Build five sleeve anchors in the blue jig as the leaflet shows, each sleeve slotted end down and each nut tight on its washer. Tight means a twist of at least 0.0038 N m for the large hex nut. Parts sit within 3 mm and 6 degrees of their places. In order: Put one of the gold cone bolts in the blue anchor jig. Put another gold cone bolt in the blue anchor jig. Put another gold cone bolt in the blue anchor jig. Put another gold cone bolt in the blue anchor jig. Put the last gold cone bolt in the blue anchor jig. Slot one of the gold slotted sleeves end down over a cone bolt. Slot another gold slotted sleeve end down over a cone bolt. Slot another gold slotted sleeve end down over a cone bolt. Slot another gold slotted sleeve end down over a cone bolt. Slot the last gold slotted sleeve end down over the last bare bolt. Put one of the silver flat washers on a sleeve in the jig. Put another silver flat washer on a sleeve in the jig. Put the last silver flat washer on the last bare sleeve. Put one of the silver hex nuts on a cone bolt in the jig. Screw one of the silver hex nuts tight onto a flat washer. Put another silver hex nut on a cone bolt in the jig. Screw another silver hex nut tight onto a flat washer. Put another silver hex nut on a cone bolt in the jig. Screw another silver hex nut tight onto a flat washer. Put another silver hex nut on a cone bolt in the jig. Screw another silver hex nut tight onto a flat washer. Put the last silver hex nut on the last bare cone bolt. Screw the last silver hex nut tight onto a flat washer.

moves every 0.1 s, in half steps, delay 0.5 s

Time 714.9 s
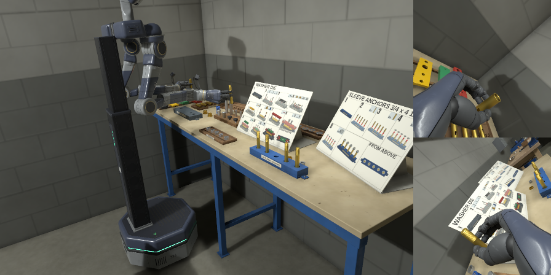C521 R526594671587513548548497412011t515534625i524560625m506560625r490543556l478541551e415591621 L462598789587510548548502412014t515468624i524439626m506439625r490457556l478458551e357593734

B493493500
B498497500
B500495500
B500490500
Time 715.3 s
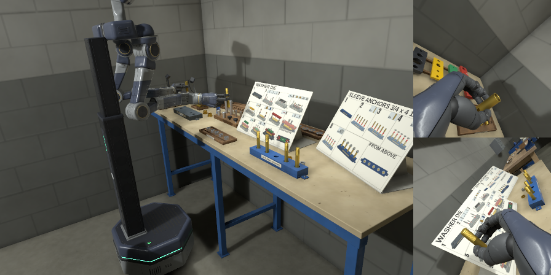C521 R521594653587513548548497412011t515534625i524560625m506560625r490543556l478541551e409591601 L457598771587510548548502412014t515468624i524439626m506439625r490457556l478458551e351593714

B500484500
B499478500
Rt501510497 B499472500
B499468500
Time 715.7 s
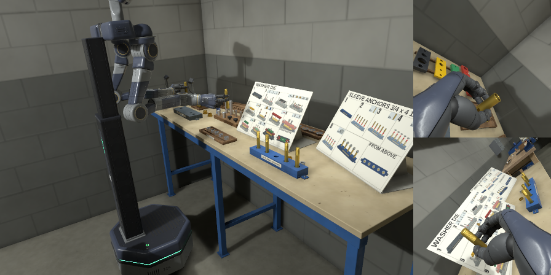C521 R520594650587514548548497413011t516534625i524560625m506560625r490543556l478541551e408591595 L456598768587511548548501412014t515468624i524439626m506439625r490457556l478458551e350593708

B499463500
B498458500
B498454500
B498451500
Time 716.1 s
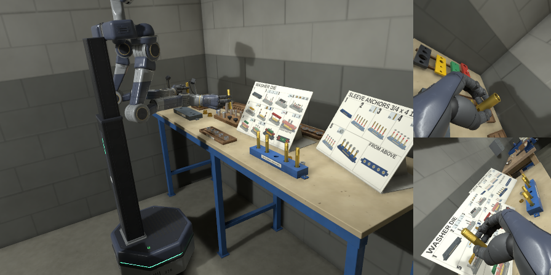C521 R524594641587514547548497412011t515534625i524560625m506560625r490543556l478541551e412591587 L460598759587511548548501412014t515468624i524439626m506439625r490457556l478458551e354593700

B499447500
B498443500
B498440500
B498438501
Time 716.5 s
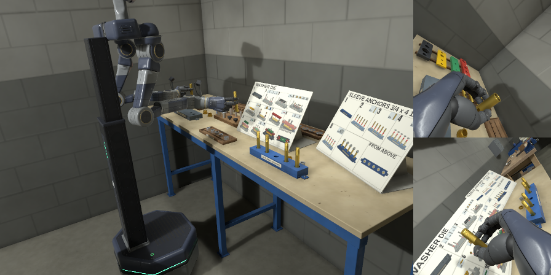C521 R531594627587514547548497412010t515534625i524560625m506560625r490543556l478541551e418591575 L467598746587511548548501412014t515468624i524439626m506439625r490457556l478458551e360593688

B498436501
B498434500
B498433500
B498432500
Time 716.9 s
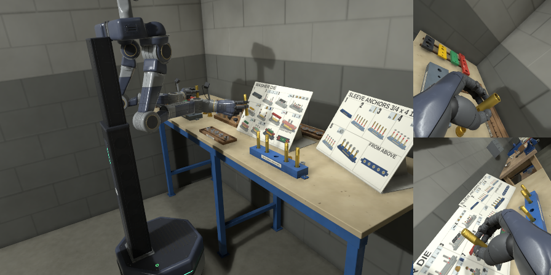C521 R542594605587514547548497412010t515534625i524560625m506560625r490543556l478541551e429591554 L478598724587511548548501412014t515468624i524439626m506439625r490457556l478458551e370593667

B497432500
B497432500
B498433500
B498434500
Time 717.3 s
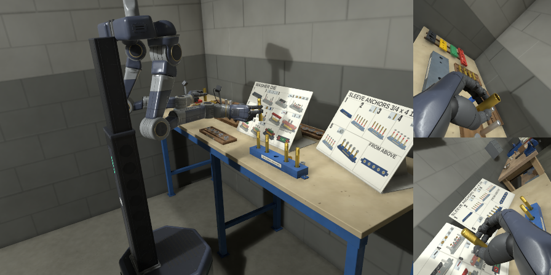C521 R555594579587514548548497413010t515534625i524560625m506560625r490543556l478541551e442591529 L491598698587511548548501412014t515468624i524439626m506439625r490457556l478458551e383593641

B498436500
B498437501
B498440501
B498443500
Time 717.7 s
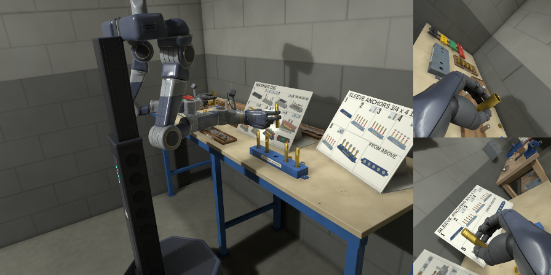C521 R569594552587514548548497413010t515534625i524560625m506560625r490543556l478541551e455591502 L505598670587511548548502412014t515468624i524439626m506439625r490457556l478458551e397593614

B498446500
B498449500
B499454500
B499458500
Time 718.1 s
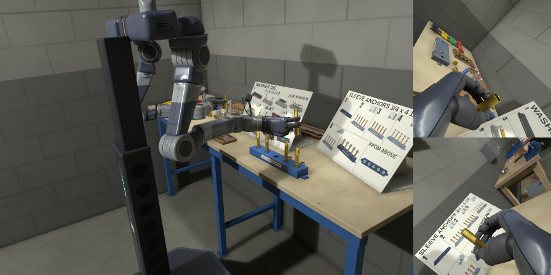C521 R582594527587514548549497413010t515534625i524560625m506560625r490543556l478541551e469591476 L518598645587511548548502412014t515468624i524439626m506439625r490457556l478458551e410593588

B499462500
Lt501491498i500506498 B499467500
B499473500
B499478500
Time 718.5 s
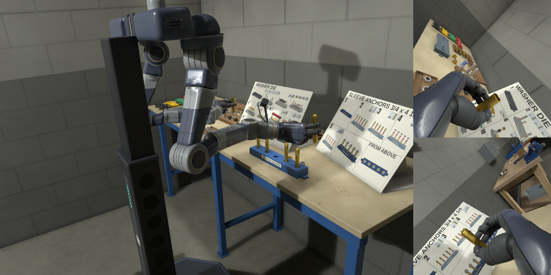C521 R593594505587514548549497413010t515534625i524560625m506560625r490543556l478541551e479591454 L528598624587511548548502412014t515468624i524439626m506439625r490457556l478458551e421593566

B499483500
B499488500
B500494500
hold
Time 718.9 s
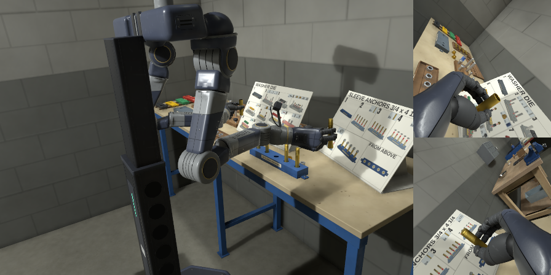C521 R600595491587514548549497413010t515534625i524560625m506560625r490543556l478541551e487591439 L536598609587511548548502412014t515469624i524440626m506439625r490457556l478458551e429593551

hold
hold
hold
hold
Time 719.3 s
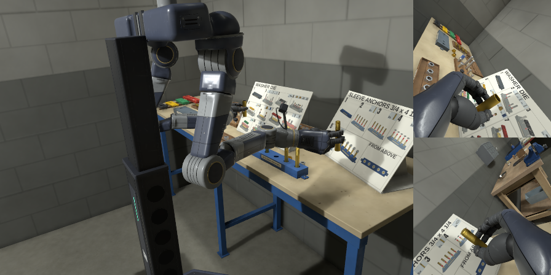C521 R603594485587513548549497413010t515534625i524560625m506560625r490543556l478541551e491591431 L539598603587511548548502412014t515469625i525440626m506439625r490457556l478458551e432593544

R493498504 L498498499500504500500
R485500516 L496498501500508500500
R472498531 L494496501500512500500
R462498542500498500500 L494496501498518499500
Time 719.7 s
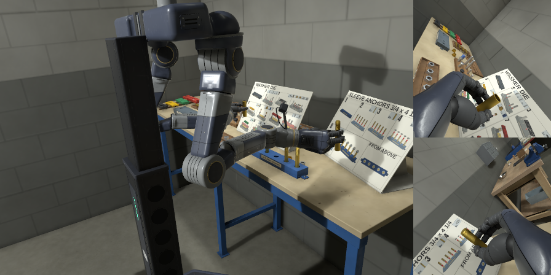C521 R603594486587514548549497413010t515534625i524560625m506560625r490543556l478541551e491591431 L539598604587511548548501412014t515469625i525440626m506439625r490457556l478458551e432593544

R455498552 L495496503498524499500t502490497
R449500561 L495494505500528500500
R448500566500498502500 L495494505500528500500
R448500566 L495494503498528499500
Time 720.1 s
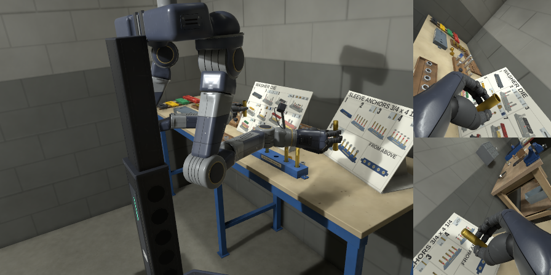C521 R600595489587514548549497413010t515534625i524560625m506560625r490543556l478541551e492591431 L539598604590511543543502410014t515469625i525440626m506439625r490457556l478458551e430592543

R448500566 L495494503498530499500
R448502566500498500500 L495494503498530500500
R448502566 L497494503498524500500
R447500564500498502500 L497496503500520500500
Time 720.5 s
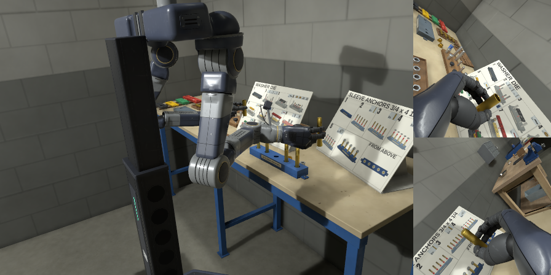C521 R591595500586514549549497413010t515534625i524560625m506560625r490543556l478541551e495592433 L538597604596511527527500404014t516469624i525440626m506439625r490457556l478458551e425589542

R449500563 L499498502500514498500
R451502563500498502500 L498498500500510498500
R456508559
R466512555500498500500
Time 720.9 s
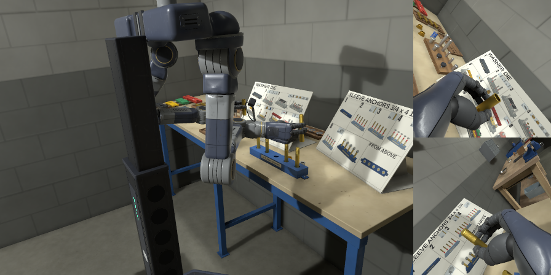C521 R579595515586515550550498414010t515534625i524560625m506560625r490543556l478541551e501595440 L538596604599511505505499400014t516469624i525440626m506439625r490457556l478458551e420587542

R476518549
R485524541500498502500
R491530533
R497536523
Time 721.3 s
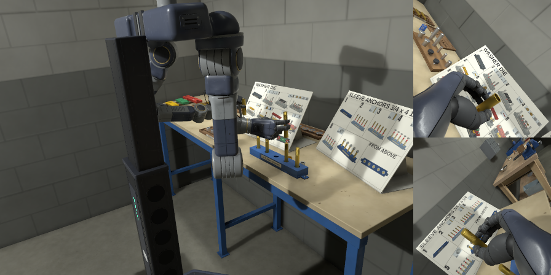C521 R569596530585516550551499414010t515534625i524560625m506560625r490543556l478541551e508597451 L538596605599510494494498400014t516469624i525440626m506439625r490457556l478458551e416585548

R499542513
R501546504
R502544501
R502542500
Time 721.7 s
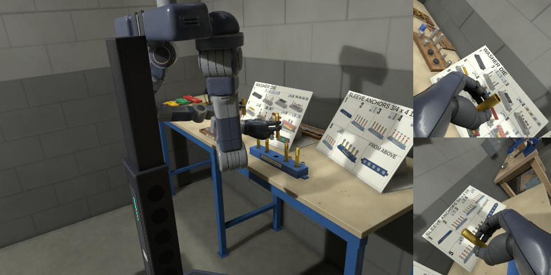C521 R564601541584516551552499415010t515534625i524560625m506560625r490543556l478541551e512597462 L538596605599510495495498400014t516469624i525440626m506439625r490457556l478458551e416585548

R502540500
R500534500
R500524498
R499518496
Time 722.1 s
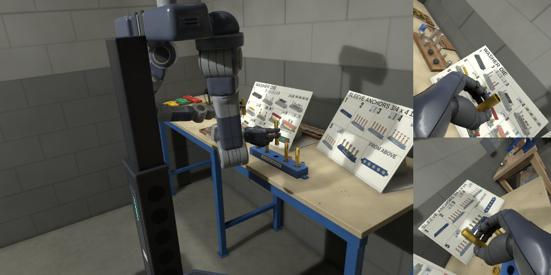C521 R564612544584516551552499415010t515534625i524560625m506560625r490543556l478541551e513596467 L538596605599510495495498400014t516469624i525440626m506439625r490457556l478458551e416585549

R499512496
R498506499
R498502499
hold
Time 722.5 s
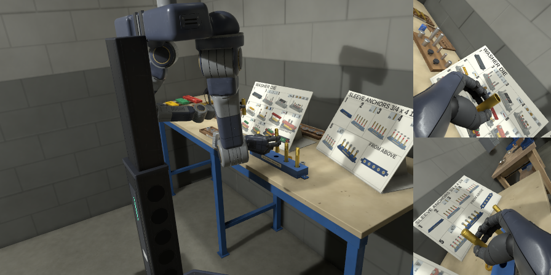C521 R565620545584516551552499415010t515534625i524560625m506560625r490543556l478541551e514596469 L538596605599510495495498400014t516469624i525440626m506439625r490457556l478458551e416585548

hold
hold
hold
R501498496 L499498496
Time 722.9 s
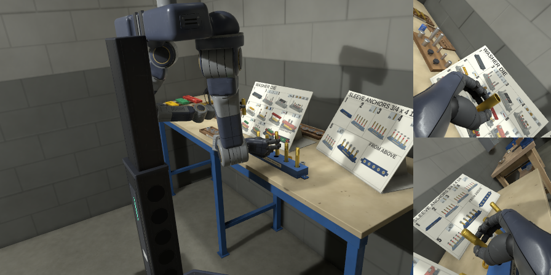C521 R565622545584516551552499415010t515534625i524560625m506560625r490543556l478541551e514596470 L538596605599510495495498400014t516469624i525440626m506439625r490457556l478458551e416585549

hold
hold
R499498496 L499498496
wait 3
R498500499
R498500499500500502500
R498500499501500504500
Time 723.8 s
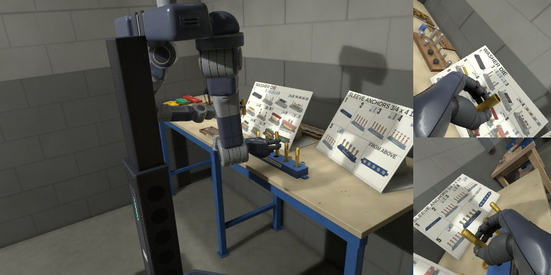C521 R565622544584516551552499415010t515534625i524560625m506560625r490543556l478541551e514596470 L538596604599510495495498400014t516469624i525440626m506439625r490457556l478458551e416585548

R498500499501500504500t502510497i499496499
R496500499 Lt503490497
R496500499500500502500
R498500499
R500500498500500502500
R500502498
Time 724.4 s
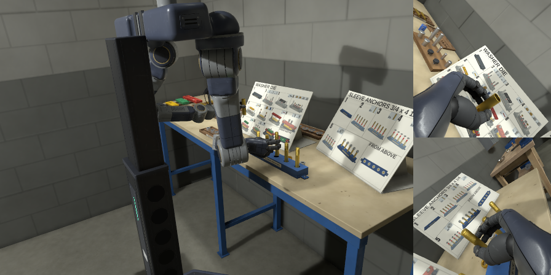C521 R565622544584518551552500415010t515534625i524560625m506560625r490543556l478541551e514596469 L538596604599510495495498400014t516469624i525440626m506439625r490457556l478458551e416585548

R500504498
R500504498
R498506499
R497506497
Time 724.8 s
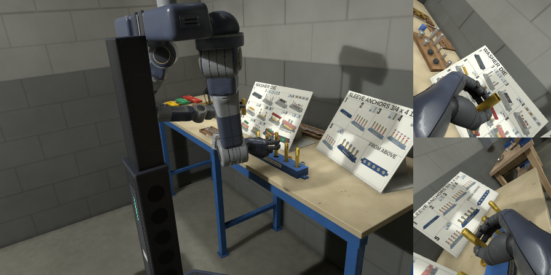C521 R564623545584519551552501415010t515535624i523561625m506560625r490543556l478541551e513596470 L538596604599510495495498400014t517469624i525440626m506439625r490457556l478458551e416585548

R499506496 Lt501490498i498507498
R500508498
R500508498
R500506498
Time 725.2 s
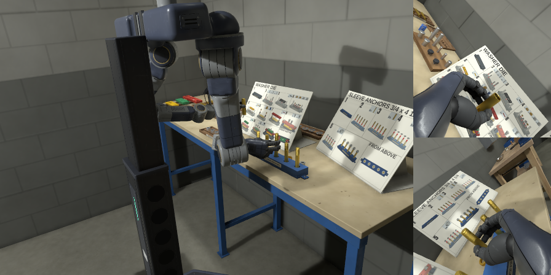C521 R564624545584519551552501415010t515535624i523561625m506560625r490543556l478541551e513596470 L538596604599510495495498400014t517469624i525440626m506439625r490457556l478458551e416585548

R498506499
R498506499
R499506496
R499504496
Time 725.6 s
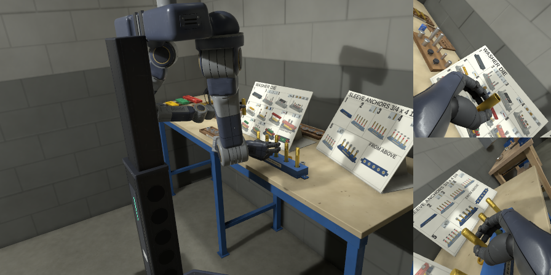C521 R564626545584519551552501415010t515535624i523561625m506560625r490543556l478541551e513596470 L538596604599510495495498400014t516469625i524440626m506439625r490457556l478458551e416585548

R499502496
hold
R500500498
hold
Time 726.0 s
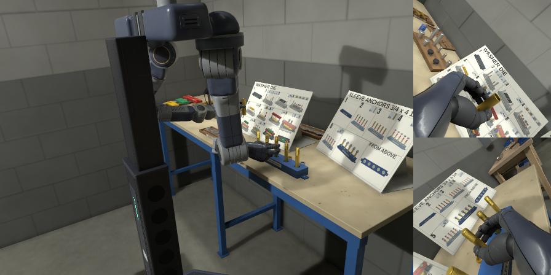C521 R564628545584519552552501415010t515535624i523561625m506560625r490543556l478541551e514596471 L538596604599510495495498400014t516469625i524440626m506439625r490457556l478458551e416585548

hold
Lt500490497
hold
hold
hold
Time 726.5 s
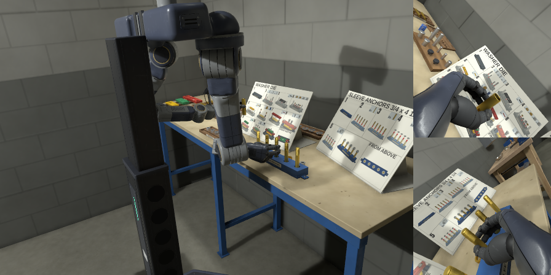C521 R564629545584519551552501415010t515535624i523561625m506560625r490543556l478541551e514596471 L538596604599510495495498400014t516469625i524440626m506439625r490457556l478458551e416585548

Rt501507498i500496499m500497499
Rt500502500i500499500m500499500
Rt500499500i500501500m500501500
Rt500498500i500502500m500502500
Rt501497500i500504500m500504500
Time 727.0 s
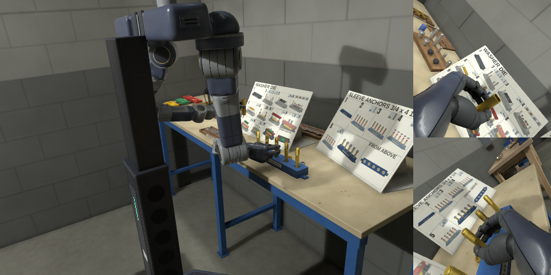C521 R564628545584519551552501415010t515535624i523561625m506560625r490543556l478541551e514596472 L538596604599510495495498400014t515469625i524440626m506439625r490457556l478458551e416585548

Ri500503500m500503500
Ri499500500
Rt500498500i500499500r500498504l500500502
Rt500496500i500502500m500503500r500499503l500499503
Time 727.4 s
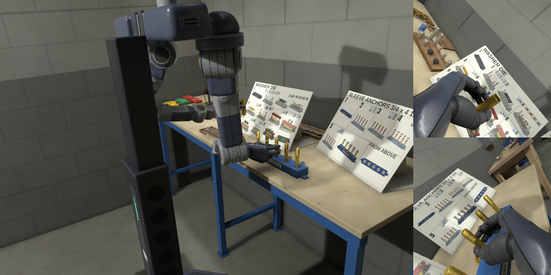C521 R564628545584519551552501415013t515533625i524562625m506561626r490543556l478541551e514596472 L538596604599510495495498400014t515469625i524440626m506439625r490457556l478458551e416585548

R497498497t500495500i501504500m500504500r500498507l501498506
Ri500504500r500500504
Rr500500504l500500503
Rr500500502l500500502
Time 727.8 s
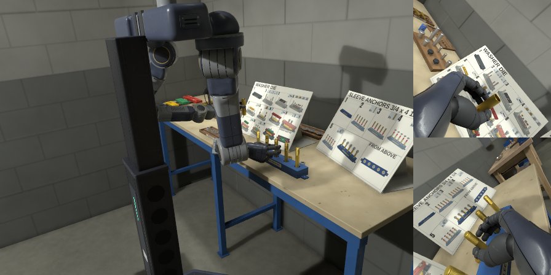C521 R564628545584519551552501415018t515531625i523564625m506564626r490543556l478541551e514596472 L538596604599510495495498400014t515469625i524440626m506439625r490457556l478458551e416585548

Rr500500502l500500502
R499498496t500498500i500502500m501502500
R492496494r500499501
R488492491r500499501
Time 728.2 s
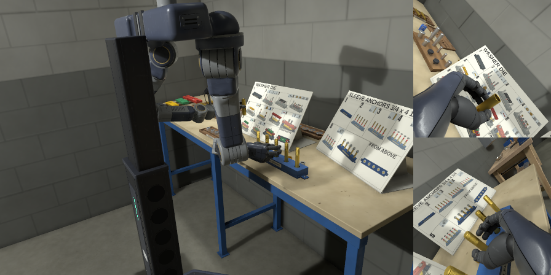C521 R564628545584519551552501415026t515526625i524567625m506568626r490541562l479539556e513596471 L538596604599510495495498400014t515469625i524440626m506439625r490457556l478458551e416585548

R481490488
R476486485 Lt502490498i499506498
R473482480r500500501
R472476478499500502500
R473468473
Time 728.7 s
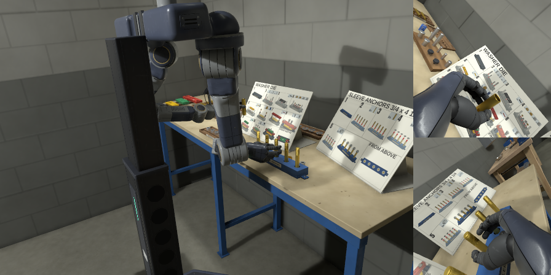C521 R564628544584519551552501415030t515524625i523569625m507570626r490541565l479540559e513596471 L538596604599510495495498400014t515469625i524440626m506439625r490457556l478458551e416585548

R476460469499500504500l500499501
R484454465496502507500
R491450461496502507500
R505456458494502510500
